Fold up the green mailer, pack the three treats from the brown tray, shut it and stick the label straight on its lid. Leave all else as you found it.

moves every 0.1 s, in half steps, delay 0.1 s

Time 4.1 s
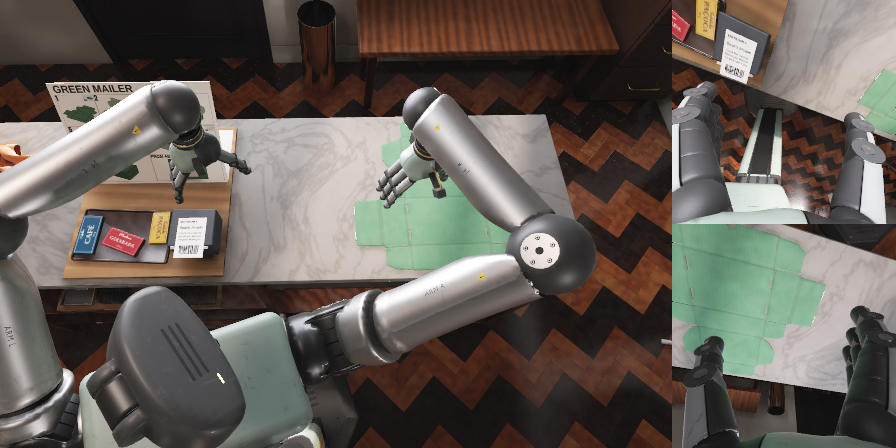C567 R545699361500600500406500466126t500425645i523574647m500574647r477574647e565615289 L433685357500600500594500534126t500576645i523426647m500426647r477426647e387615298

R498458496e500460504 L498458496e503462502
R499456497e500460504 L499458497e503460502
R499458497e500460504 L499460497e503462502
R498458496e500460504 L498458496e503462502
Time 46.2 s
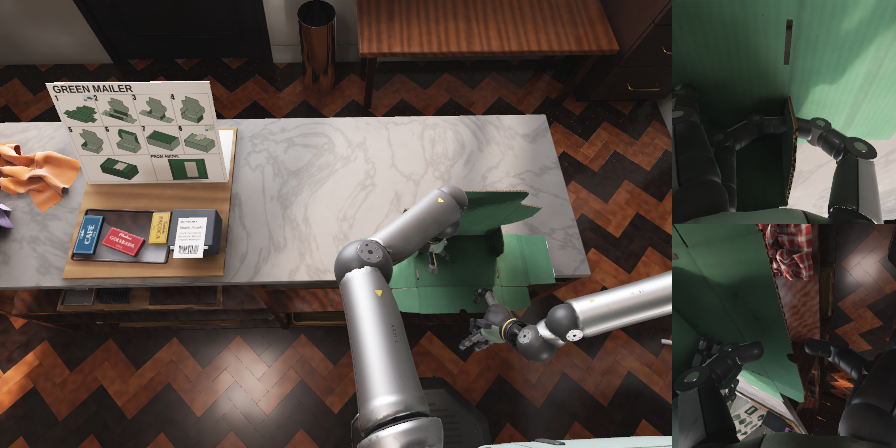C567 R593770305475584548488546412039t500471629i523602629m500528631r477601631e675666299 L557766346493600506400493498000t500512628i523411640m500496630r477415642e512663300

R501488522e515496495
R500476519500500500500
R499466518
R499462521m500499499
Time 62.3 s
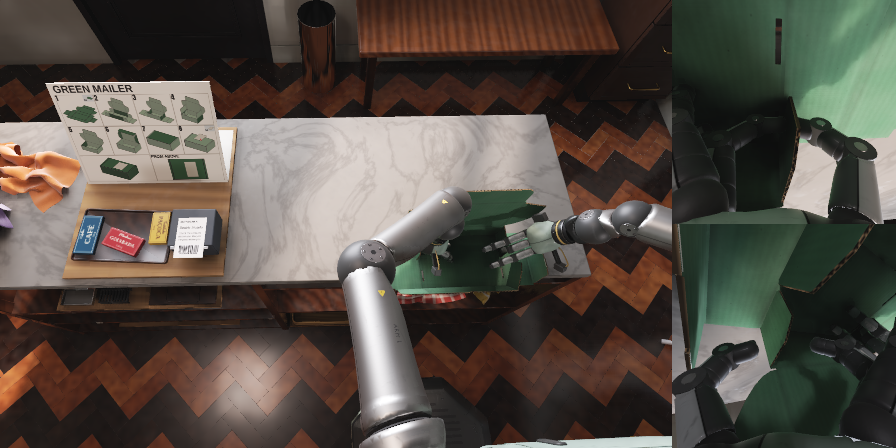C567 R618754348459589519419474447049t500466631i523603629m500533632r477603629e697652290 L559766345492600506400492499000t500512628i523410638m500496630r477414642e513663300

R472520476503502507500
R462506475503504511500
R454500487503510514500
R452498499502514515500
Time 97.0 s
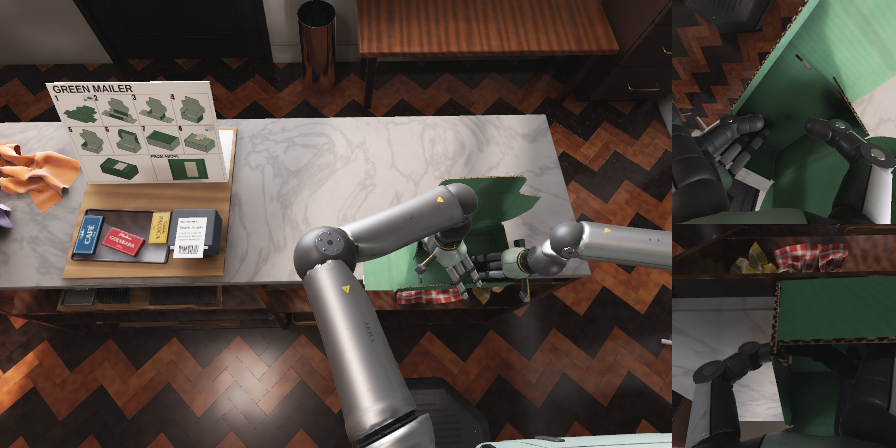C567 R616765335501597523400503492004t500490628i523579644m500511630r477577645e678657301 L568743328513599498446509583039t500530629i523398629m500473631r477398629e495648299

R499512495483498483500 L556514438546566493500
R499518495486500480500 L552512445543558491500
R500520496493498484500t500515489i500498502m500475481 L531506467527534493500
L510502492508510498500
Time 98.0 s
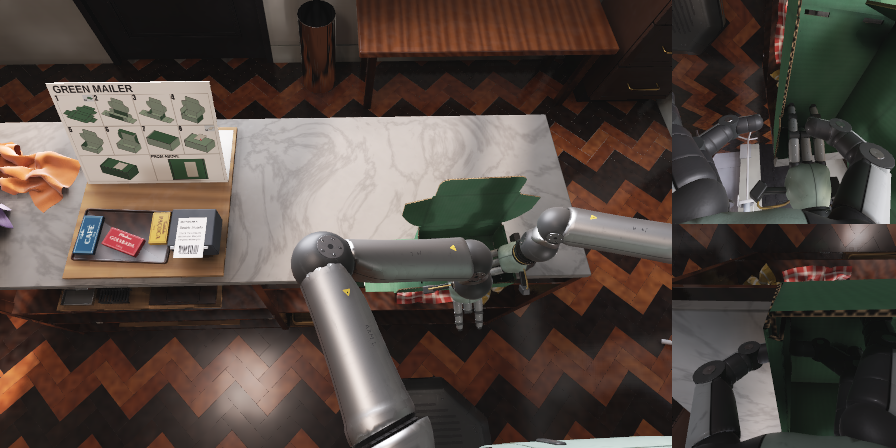C567 R617765334507599511401508491004t500490628i523581644m500511630r477577645e671657304 L580746316523595522489480597040t500530629i523398629m500472631r477398629e494650298

L497500501
hold
hold
L500502500
L502520504503500499500
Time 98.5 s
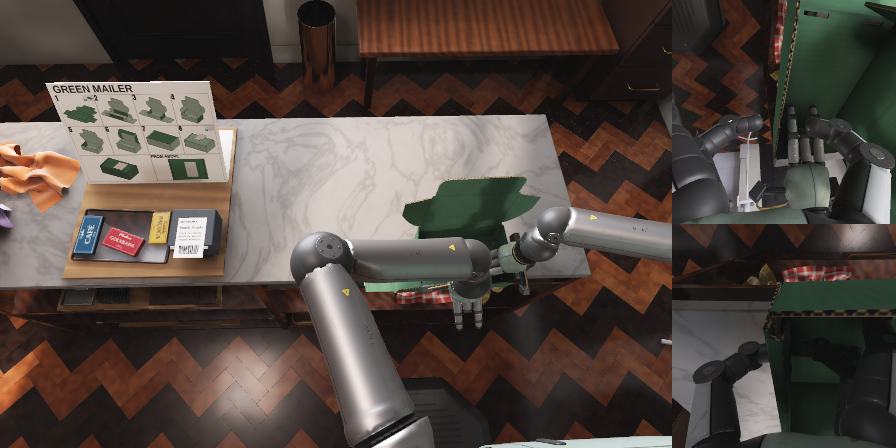C567 R617765334507599511401508491004t500490628i523581644m500511630r477577645e671657304 L579746316523595522489480597040t500530629i523398629m500472631r477398629e494650298

L505540510
L506548513504500500500
L505544515
R500520493502498485500 L500522519
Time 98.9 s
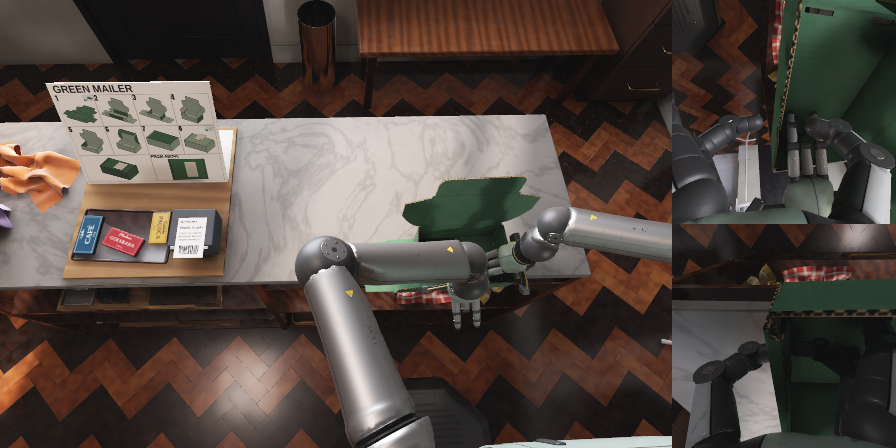C567 R617765334507599511401508491004t500490628i523581644m500511630r477577645e671657304 L581753318522595524489478597040t500530629i523398629m500472631r477398629e496655298

L498502522498500499500e505494503
L498494520
L497496512498500499500
L498498511497500501500
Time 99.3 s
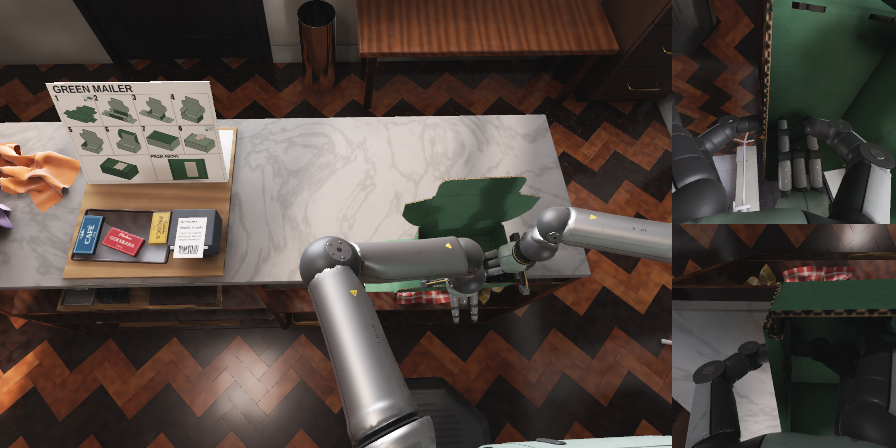C567 R617765334507599510401508491004t500490628i523581644m500511630r477577645e671657304 L581756323523595523489479597040t500530629i523398629m500472631r477398629e497655298

L497498510497500501500
L493494491
L488486477m500503500
L481460481496502500500
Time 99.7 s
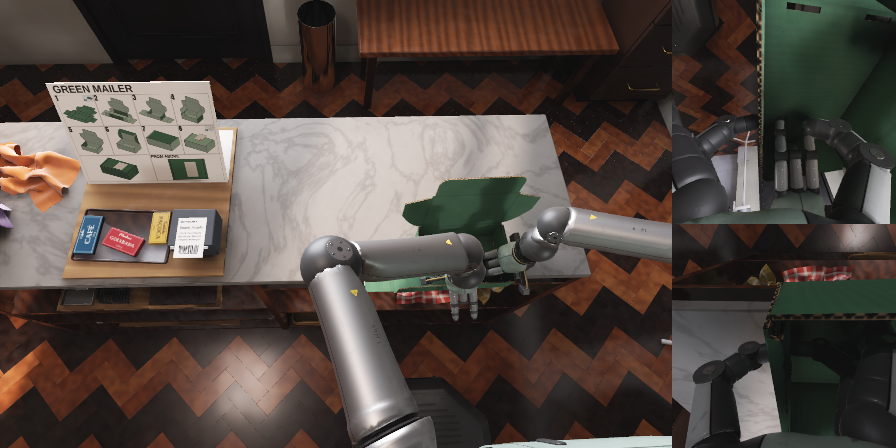C567 R617765334507599510401508491004t500490628i523581644m500511630r477577645e671657304 L581755323522595522489480597042t500530629i523398629m500470631r477398629e497655298

L470438503491496499500
L455454524479458499500
L443482536467418501500e496490500
L440494538461400502500e502498501
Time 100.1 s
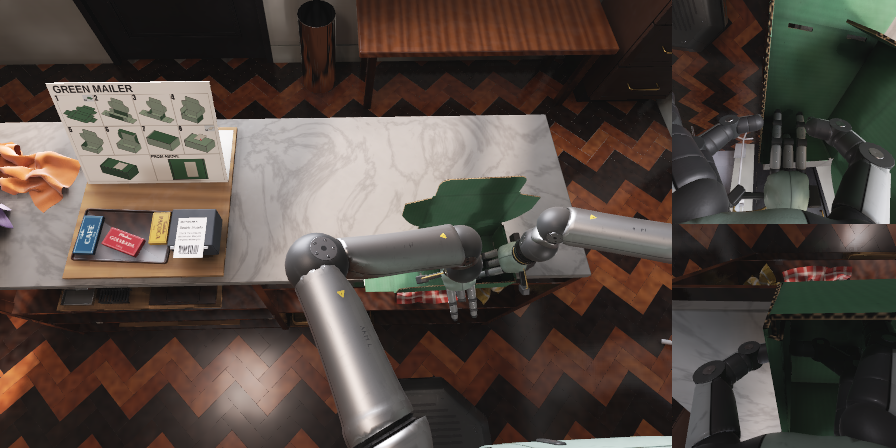C567 R617765334507599510401508491004t500490628i523581644m500511630r477577645e671657304 L574746323521596517476488596040t500530629i523398629m500473631r477398629e492649297

L442494542464398502500t500498500m500502500e502500501
L450500549480400498500t500498499m500503499
L461506558499402497500t500495498i500503503m500508497r500503503
L466510561509402496500t500498500i500499500m500501500r500499500
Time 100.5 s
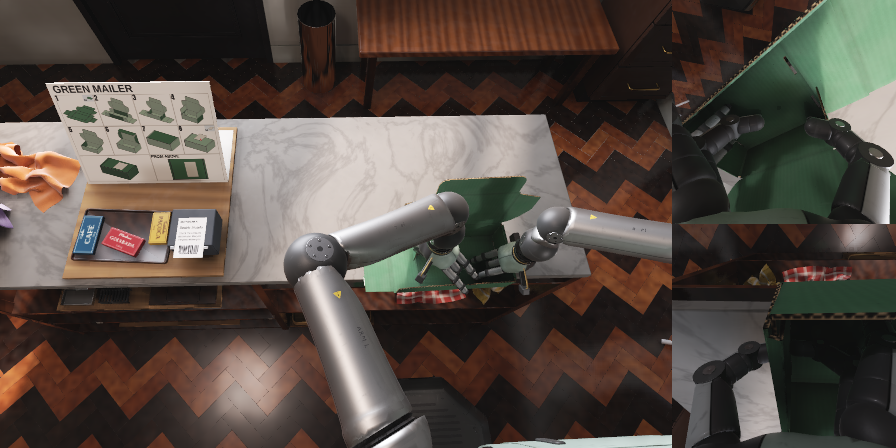C567 R617765334507599510401508491004t500490628i523581644m500511630r477577645e671657304 L562745333513599506416508554037t500529629i523398629m500474631r477398629e491650297

L471514560509408496500t500497499i500502501m500505498r500501501
L482534534505446499500t500500501i500499499m500500502r500499499
L494556510503480499500t500497500m500502501
L498568496t500497499i500498498m500504499r500499499
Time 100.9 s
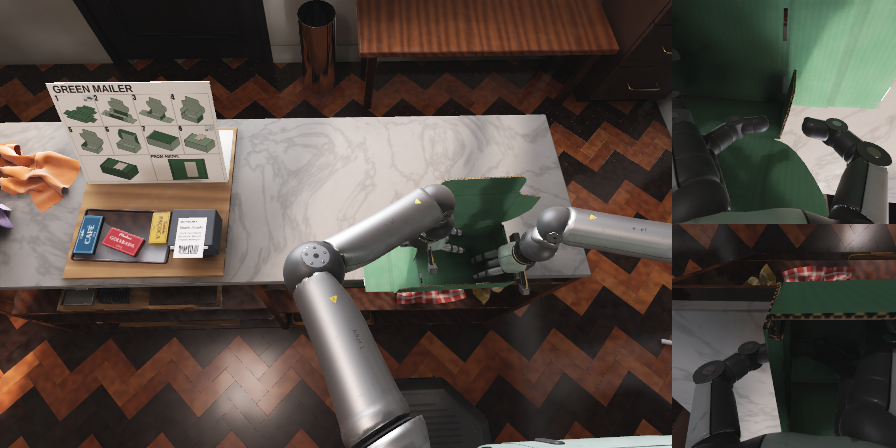C567 R617765334507599510401508491004t500490628i523581644m500511630r477577645e671657304 L556749344508598517400508496030t500526628i523400632m500479629r477399631e491656296

L497566493t500491497i500501500m500513494r500502502e512530496
L498540496t500498500i500497497m500502500r500498498
Lt500497501m500502502
Lt500498502m500501504
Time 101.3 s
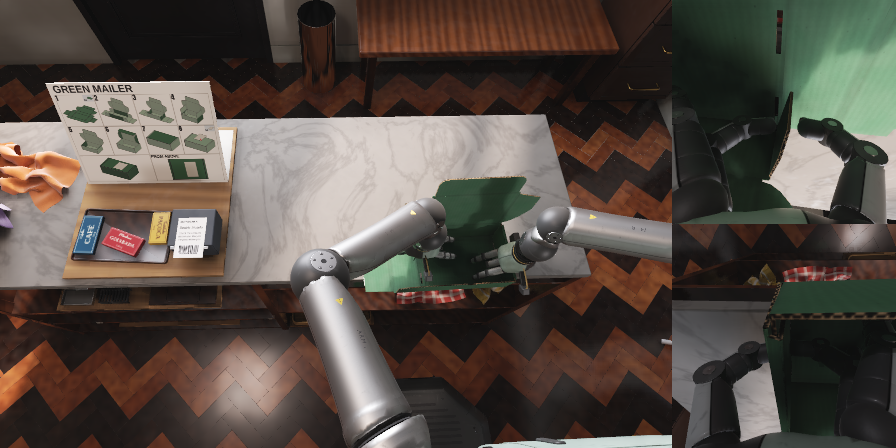C567 R617765334507599510401508491004t500490628i523581644m500511630r477577645e671657304 L556762344507598518400508495017t500521627i523403634m500486627r477401632e493662295

Lt500497501
Lt500495500m500505500
Lt500495500m500505500
Lt500495500m500505500
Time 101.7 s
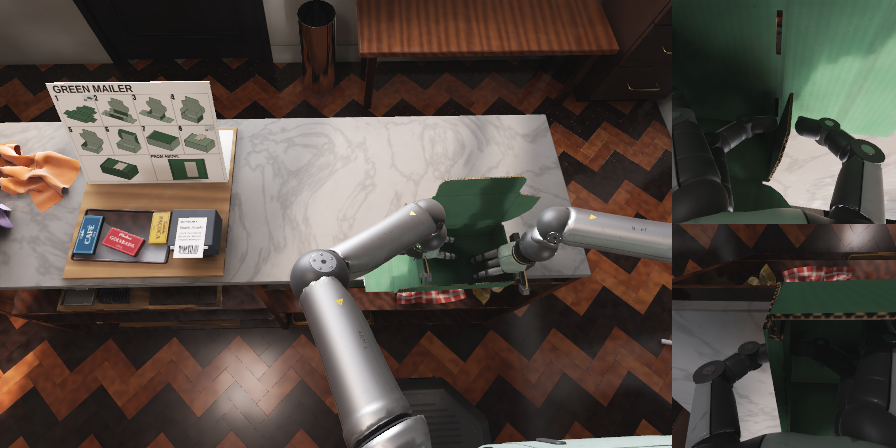C567 R617765334507599510401508491004t500490628i523581644m500511630r477577645e671657304 L556762344507598518400508495015t500519629i523401632m500487631r477400631e493662295

Lt500496500m500505500
Lt500496500m500505500
Lt500496500m500505500
Lt500495500
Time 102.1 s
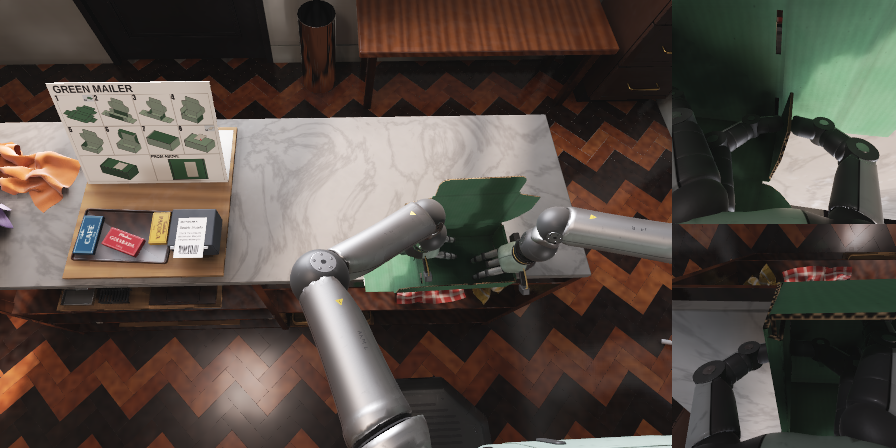C567 R617765334507599510401508491004t500490628i523581644m500511630r477577645e671657304 L556762344508598518400508495005t500515630i523401632m500492631r477400631e493662295

Lt500495499
Lt500496497i500497498m500508495r500498499
Lt500490492i500501500m500517487r500501501
Lt500485488i500504503m500525478r500505504
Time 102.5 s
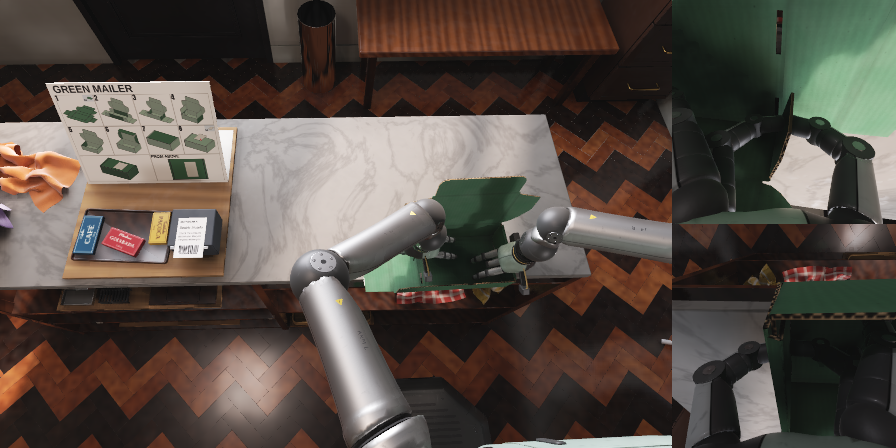C567 R617765334507599510401508491004t500490628i523581644m500511630r477577645e671657304 L556762344508598518400508495000t500511630i523401632m500494631r477400631e493662295

L500502500i500506505r500506505
L502506497497500505500t500484488i500506505m500526478r500506505
R501520494 L505510496494498510500i500507505r500506505
L506516494491498511500i500507505r500506504
